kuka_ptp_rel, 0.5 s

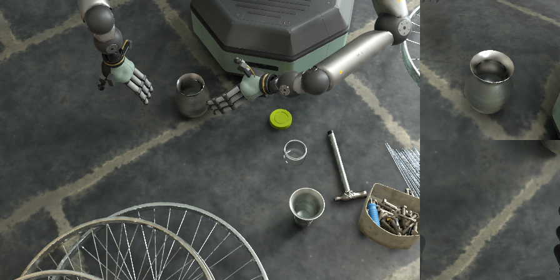R joints 86 55 -102 94 -75 -3 38, 520 -354 225, 0 0 -100, 0 100 0, 126, tips 0 -75 145, 23 74 147, 0 74 147, -23 74 147. L joints 31 28 -50 91 -62 7 114, 422 -72 207, -17 -87 -46, -98 17 3, 126, tips 0 92 135, 23 -90 136, 0 -90 136, -23 -90 136. Torso joints 119. Camera 1377 206 1587, -47 -17 -86, -25 97 -6

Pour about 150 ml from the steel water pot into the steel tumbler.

L: PTP_REL {A1 0.05, A2 0.01, A3 0.06, A4 0.12, A5 -0.07, A6 -0.03, A7 0.15}
